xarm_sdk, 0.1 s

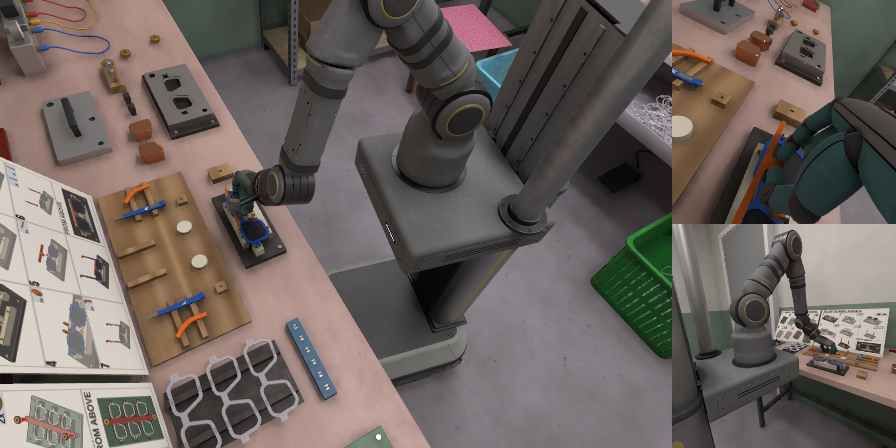R 436 -48 868, 35 -2 -93, 5 -100 4, 3, tips 15 27 91, 15 47 92, 5 38 53. Base. Camera 461 498 1580, -23 -52 -82, -95 29 9
arm.set_servo_cartesian([435.9, -47.7, 868.2, 177.9, -20.7, 3.6])
arm.set_gripper_position(29)
arm.move_thumb(14.5, 27.0, 90.9)
arm.move_index(15.4, 46.5, 91.9)
arm.move_middle(5.2, 38.2, 52.6)
base.move(0.0, 0.0, 0.0)

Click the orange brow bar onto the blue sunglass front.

arm.set_servo_cartesian([434.2, -37.9, 848.2, 177.9, -20.7, 7.8])
arm.set_gripper_position(1)
arm.move_thumb(15.0, 33.4, 87.8)
arm.move_index(16.6, 40.3, 88.4)
arm.move_middle(5.2, 37.7, 53.0)
base.move(0.1, 0.2, 0.0)
